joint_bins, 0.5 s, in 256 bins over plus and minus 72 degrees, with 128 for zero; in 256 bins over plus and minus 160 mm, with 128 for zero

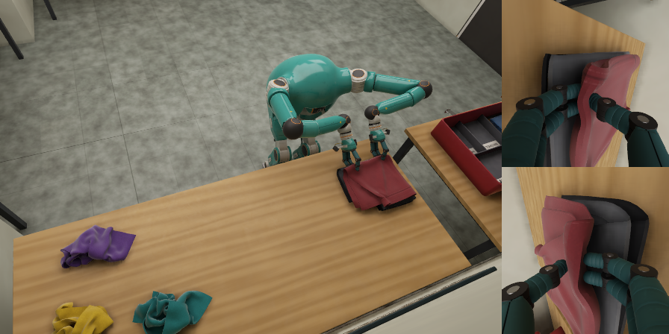R joints 135 42 -88 119 48 -87 -75, 556 39 856, 78 10 -62, -61 -8 -79, 17, tips 0 -29 146, 12 6 140, -12 5 139. L joints 127 84 -87 144 46 -86 -78, 535 210 857, 78 10 -62, 62 8 78, 2, tips 0 9 143, 12 -9 145, -12 -9 145. Torso joints 279. Base. Camera 1222 -787 2130, -51 22 -83, 27 96 8

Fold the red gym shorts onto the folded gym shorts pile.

128 128 128 128 128 128 128 54 128 126 128 128 128 128 128 128 128 128 128 128 128 128 128 128 0 128 158 139 128 128 128 128 128 128 128 128 128 128
